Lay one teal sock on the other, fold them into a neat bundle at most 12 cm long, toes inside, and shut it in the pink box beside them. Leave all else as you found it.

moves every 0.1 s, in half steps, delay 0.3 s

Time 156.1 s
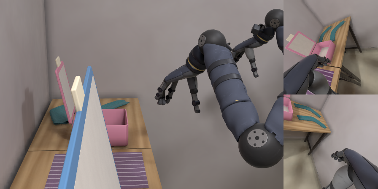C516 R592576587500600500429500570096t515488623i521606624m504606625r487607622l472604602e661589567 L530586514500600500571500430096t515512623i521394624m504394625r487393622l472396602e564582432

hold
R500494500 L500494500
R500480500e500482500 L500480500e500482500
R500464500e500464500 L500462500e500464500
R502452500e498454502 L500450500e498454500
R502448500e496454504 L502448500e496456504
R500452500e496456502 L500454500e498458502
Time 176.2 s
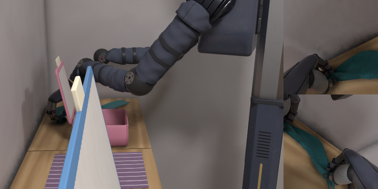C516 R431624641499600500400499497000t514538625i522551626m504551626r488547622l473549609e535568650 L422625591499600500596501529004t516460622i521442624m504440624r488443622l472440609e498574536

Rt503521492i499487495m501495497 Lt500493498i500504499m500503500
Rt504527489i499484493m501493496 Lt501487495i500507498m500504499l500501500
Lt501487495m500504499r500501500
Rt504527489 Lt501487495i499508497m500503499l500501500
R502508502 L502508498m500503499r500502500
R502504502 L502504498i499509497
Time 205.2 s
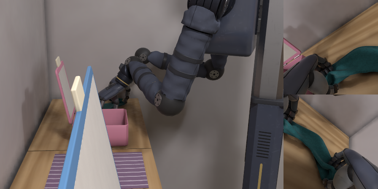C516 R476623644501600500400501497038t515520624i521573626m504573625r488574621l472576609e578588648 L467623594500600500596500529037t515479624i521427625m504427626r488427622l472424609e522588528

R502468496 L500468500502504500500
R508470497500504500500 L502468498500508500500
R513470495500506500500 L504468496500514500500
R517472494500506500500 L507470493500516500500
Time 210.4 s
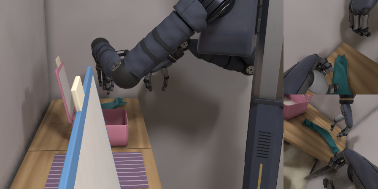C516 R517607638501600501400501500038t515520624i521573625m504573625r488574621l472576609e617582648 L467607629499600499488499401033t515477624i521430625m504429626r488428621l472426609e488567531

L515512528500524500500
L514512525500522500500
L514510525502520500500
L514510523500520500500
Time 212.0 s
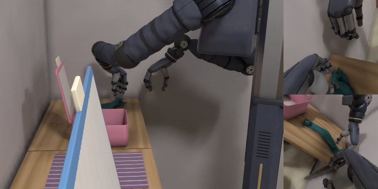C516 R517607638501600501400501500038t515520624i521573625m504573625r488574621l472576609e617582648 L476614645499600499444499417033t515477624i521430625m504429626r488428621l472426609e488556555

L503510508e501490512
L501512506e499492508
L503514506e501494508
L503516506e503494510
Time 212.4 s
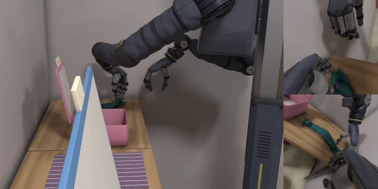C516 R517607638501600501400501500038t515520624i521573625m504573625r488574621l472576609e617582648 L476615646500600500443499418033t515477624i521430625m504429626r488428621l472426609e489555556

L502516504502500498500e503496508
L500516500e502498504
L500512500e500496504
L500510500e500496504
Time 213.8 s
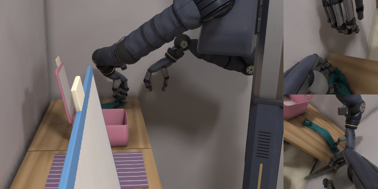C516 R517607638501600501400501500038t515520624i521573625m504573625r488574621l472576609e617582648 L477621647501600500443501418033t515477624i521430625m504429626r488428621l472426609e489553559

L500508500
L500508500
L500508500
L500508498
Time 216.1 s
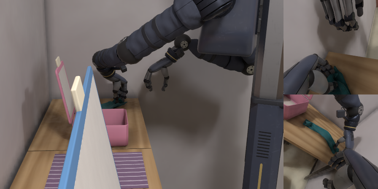C516 R517607638500600501400500500038t515520624i521573625m504573625r488574621l472576609e617582648 L477624648500600500443500418018t515472625i521439626m504438626r488437622l472436609e491553561

Li500506500m500505500r500505500l500505500
L500506498i500507499m500506500r500505500l501505500
L500508500i500507499m500506500r500505500l501505500
Lm500506500r500505500l500505500
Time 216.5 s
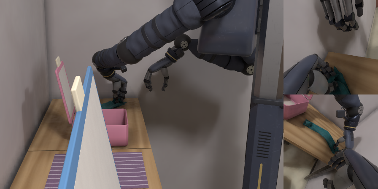C516 R517607638501600501400501500038t515520624i521573625m504573625r488574621l472576609e617582648 L477624648500600500443500418012t515473624i521446626m504445626r488443622l472442609e491554561

Lt500494499i500502499m500501499r500506500l500506500
Lt500489498i499503499m500501498
Lt501485497i499505498m500502498
hold
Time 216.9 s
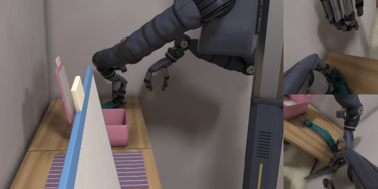C516 R517607638500600501400500500038t515520624i521573625m504573625r488574621l472576609e617582648 L477624648500600500443500418006t515473624i521452625m504452626r488449622l472448609e491553561

Lt501488497i500506498
hold
Lm501503499
Lt501488497i499507497m501504498
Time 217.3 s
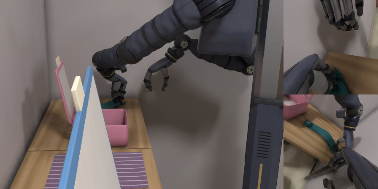C516 R517607638500600501400500500038t515520624i521573625m504573625r488574621l472576609e617582648 L477624648500600500443500418001t515468624i521452625m503451625r488453622l472451609e491553561

Lt502481495i498510496m501506498
Lt503474491i498513494m501508497
Lt503474490m501508496
Lt503474490i499515493
L502506498
L502502498
L500496500
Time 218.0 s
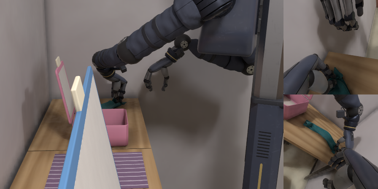C516 R517607638500600501400500500038t515520624i521573625m504573625r488574621l472576609e617582648 L477624648500600500443500418000t514467624i519452625m505452626r488453622l472451609e491553561

L500492498e487490493
L500488498500498500500e483488488
L498484498e483490488
L498482498e487490489
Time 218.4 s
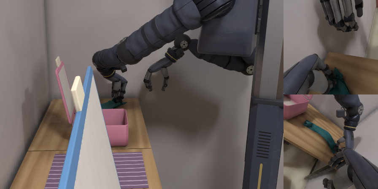C516 R517607638501600501400501500038t515520624i521573625m504573625r488574621l472576609e617582648 L477623648501600500443501418000t514467624i519452625m506451626r488453622l472451609e491554561

L496482496500498500500e485488486
L497484494e483488486
L497484494500498500500e483488486
L495484493e485488486
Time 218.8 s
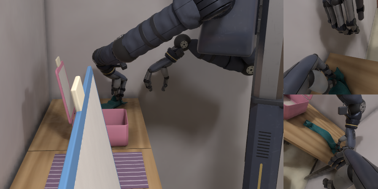C516 R517607638501600501400501500038t515520624i521573625m504573625r488574621l472576609e617582648 L477620647500600500444500417000t514467624i519452625m506452626r488453622l472451609e487551558

L497486494500498500500e487488487
L495490491e487490489
L495490493500498500500
hold
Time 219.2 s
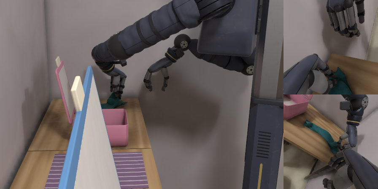C516 R517607638501600501400501500038t515520624i521573625m504573625r488574621l472576609e617582648 L476617646500600500445500416000t514467624i519452625m506451626r488453622l472451609e484549555

L500498498
L500500498
hold
hold
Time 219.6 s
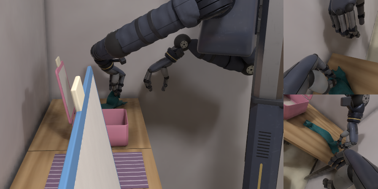C516 R517607638501600501400501500038t515520624i521573625m504573625r488574621l472576609e617582648 L475615645500600500446500416000t514467624i519452625m506451626r488453622l472451609e481547553

L496496496500498500500
L495494493500496500500
L493490489500496500500
L493490487500496500500
L489488485500494500500
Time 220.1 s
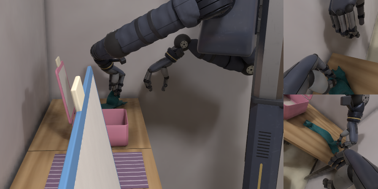C516 R517607638501600501400501500038t515520624i521573625m504573625r488574621l472576609e617582648 L474614644500600500447500415000t514467624i519452625m506451626r488453622l472451609e481547553

L489490485500494500500
L488490483500494500500
L488492483500492500500
L486494480500492500500
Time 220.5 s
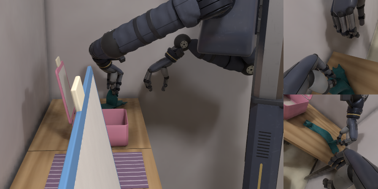C516 R517607638501600501400501500038t515520624i521573625m504573625r488574621l472576609e617582648 L473612641500600500450500413000t514467624i519452625m506451626r488453622l472451609e479546549

L488498477500492500500
L486498475500490500500
L486500475500490500500
L484500476500492500500
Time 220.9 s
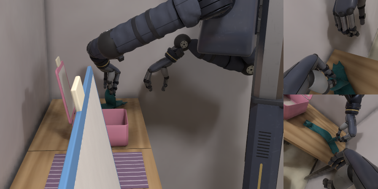C516 R517607638501600501400501500038t515520624i521573625m504573625r488574621l472576609e617582648 L470611637500600500455500411000t514467624i519452625m506451626r488453622l472451609e477546544

L486500477500492500500
L488500475500492500500
L490502475498492500500
L490504477500492500500
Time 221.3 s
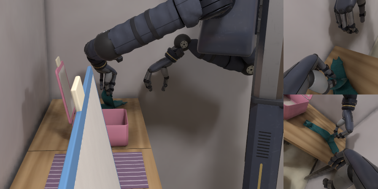C516 R517607638501600501400501500038t515520624i521573625m504573625r488574621l472576609e617582648 L467611632500600500461500408000t514467624i519452625m506451626r488453622l472451609e475546537

L492506479500492500500t504474490
L494510479500492498500e496498480
L494512481500494500500
L494510483500494500500
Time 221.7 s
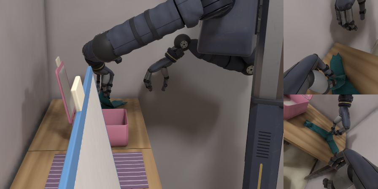C516 R517607638501600501400501500038t515520624i521573625m504573625r488574621l472576609e617582648 L464611627500600500467500406000t514467624i519452625m506451626r488453622l472451609e474546531

L496508483500494500500
L497508488500496500500
L497508490500496500500
hold
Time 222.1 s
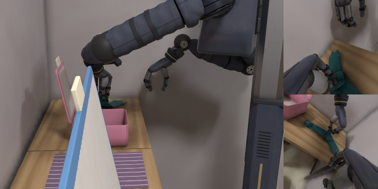C516 R517607638501600501400501500038t515520624i521573625m504573625r488574621l472576609e617582648 L463613623500600500472500404000t514467624i519452625m506451626r488453622l472451609e473546527

hold
L502500500
hold
hold
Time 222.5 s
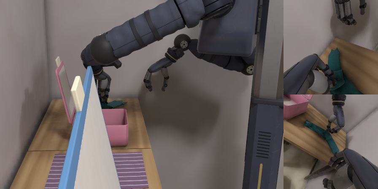C516 R517607638501600501400501500038t515520624i521573625m504573625r488574621l472576609e617582648 L463615622500600500474500403000t514467624i519452625m506451626r488453622l472451609e473547525

L498502496
L499504494
L499506492500498500500
L499508492
L499510492500498500500
L499510494500496500500
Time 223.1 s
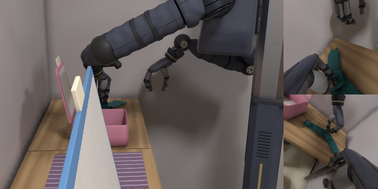C516 R517607638501600501400501500038t515520624i521573625m504573625r488574621l472576609e617582648 L463615621500600500474500403000t514467624i519452625m506451626r488453622l472451609e473547524

L499510494
L499510494
L498512496500498500500
L498512498
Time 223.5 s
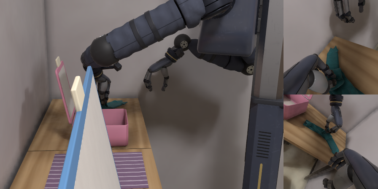C516 R517607638501600501400501500038t515520624i521573625m504573625r488574621l472576609e617582648 L462617619500600500476500403000t514467624i519452625m506451626r488453622l472451609e474548523

L500512498500498500500
L500510498
L500510498
L500508500
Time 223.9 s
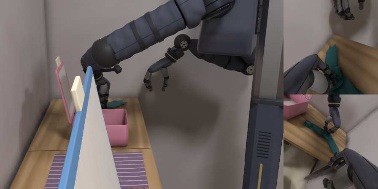C516 R517607638501600501400501500038t515520624i521573625m504573625r488574621l472576609e617582648 L462619618500600500477500403000t514467624i519452625m506451626r488453622l472451609e474549523

L500504500
L500502500500498500500
hold
hold
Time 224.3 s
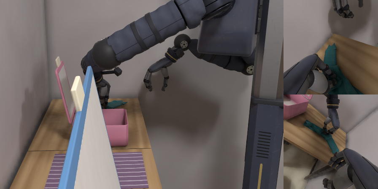C516 R517607638501600501400501500038t515520624i521573625m504573625r488574621l472576609e617582648 L462621618500600500478500402000t514467624i519452625m506451626r488453622l472451609e475550523

L500498498t504475491i500514494m499508496l500499500
Lt503485495i501503498m498500498r499493501l499493501
L500496500t502500499i502488501m498485501r499485501l498486501
L500496500t501509500i501480501m500482500r500481501l500480500
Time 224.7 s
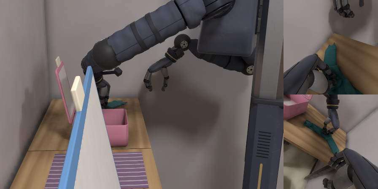C516 R517607638501600501400501500038t515520624i521573625m504573625r488574621l472576609e617582648 L462622618500600500479500402000t514467624i519452625m506451626r488453622l472451609e475550523

L500496500t501512501i500480501m501484500r501487500
L500496500i500484499m501490499r501492499
Lt500504500i500494499r500495499l501495500
Lm500498500
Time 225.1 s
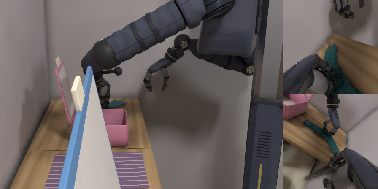C516 R517607638501600501400501500038t515520624i521573625m504573625r488574621l472576609e617582648 L462621618500600500479500402016t515469624i521440626m504437626r487437623l471435610e475550522

Li500501500
hold
L500498500
L500492502
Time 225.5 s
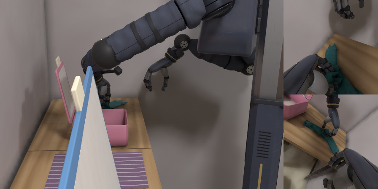C516 R517607638501600501400501500038t515520624i521573625m504573625r488574621l472576609e617582648 L462621618500600500479500402031t515476624i521430625m504430625r488430622l473428610e475550522

L500484502
L500478502500502500500
L502476502
L502478504500502500500
L501480508500502502500
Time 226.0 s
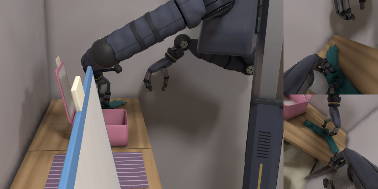C516 R517607638501600501400501500038t515520624i521573625m504573625r488574621l472576609e617582648 L462618618500600500479500402030t515476624i521431625m504430625r488430622l473428610e474549522

L503482512500506500500
L504486517500510500500
L508488523500510500500
L511490529500512500500
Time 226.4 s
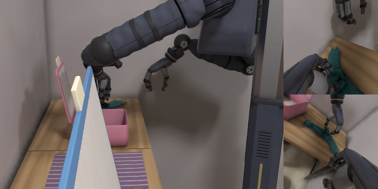C516 R517607638501600501400501500038t515520624i521573625m504573625r488574621l472576609e617582648 L462614620499600500477500403030t515476624i521431625m504430625r488430622l473428610e473547522

L515490534500514500500e500492538
L516492538500514500500
L516494538500512500500
L517498536500512500500
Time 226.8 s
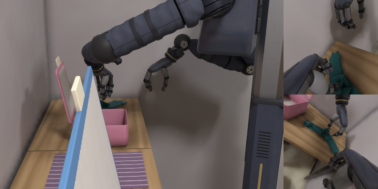C516 R517607638501600501400501500038t515520624i521573625m504573625r488574621l472576609e617582648 L464611625500600500468500405030t515476624i521431625m504430625r488430622l473428610e473546527

L519500534500512500500
L521504534500512500500
L521510534500512500500
L521512534500512500500
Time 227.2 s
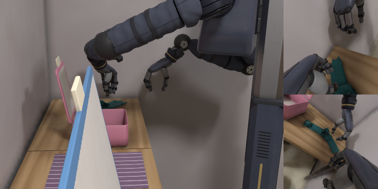C516 R517607638501600501400501500038t515520624i521573625m504573625r488574621l472576609e617582648 L468610633500600500459500409030t515476624i521431625m504430625r488430622l473428610e474546536

L519514532502512500500
L517514530502510500500
L514516523500510500500
L512516519500510502500
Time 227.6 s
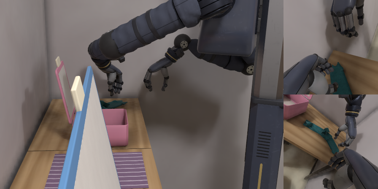C516 R517607638501600501400501500038t515520624i521573625m504573625r488574621l472576609e617582648 L472612640500600500451500413030t515476624i521431625m504430625r488430622l473428610e478547545

L509516513500508502500
L507516509500506500500
L505518507
L503520506
